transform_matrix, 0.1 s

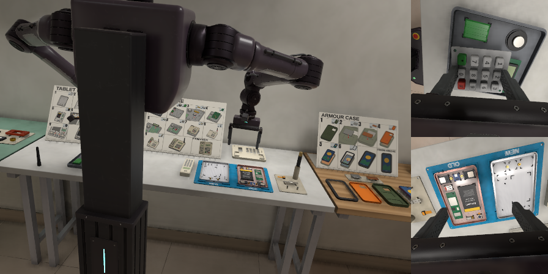R 441 -324 953, 0 0 -100, 0 100 0, 110. L 359 338 848, 0 0 -100, 97 23 0, 72. Base. Camera -749 -330 1400, 93 14 -34, 18 -98 9
right matrix: -1.000 0.001 -0.002 0.441 0.001 1.000 -0.001 -0.324 0.002 -0.001 -1.000 0.953; gripper: 0.110
left matrix: -0.232 0.973 -0.002 0.359 0.973 0.232 0.002 0.338 0.003 -0.001 -1.000 0.848; gripper: 0.072
base: 0.000 0.000 0.000

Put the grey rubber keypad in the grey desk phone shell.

right matrix: -1.000 0.001 -0.003 0.441 0.001 1.000 0.000 -0.324 0.003 0.000 -1.000 0.953
left matrix: -0.141 0.990 0.002 0.357 0.990 0.141 0.000 0.324 0.000 0.002 -1.000 0.836; gripper: 0.067
